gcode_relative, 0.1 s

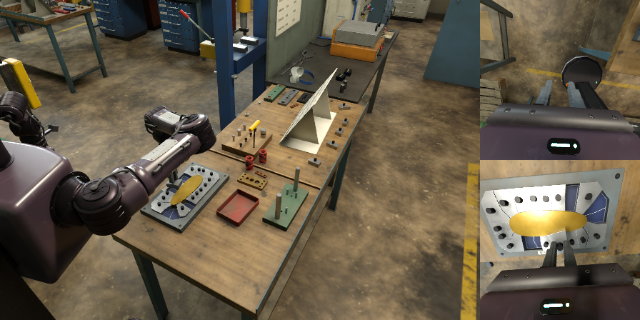R 534 -124 962, 0 -1 -100, -97 24 0, 12. L 350 257 1065, 0 0 -100, -18 -98 0, 31. Base. Camera -306 -641 1826, 74 21 -63, 26 -97 -2

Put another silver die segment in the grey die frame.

T1 G91 G1 X3.6 Y6.3 Z-8.8 A0.0 B-0.1 C-1.5 S0.0
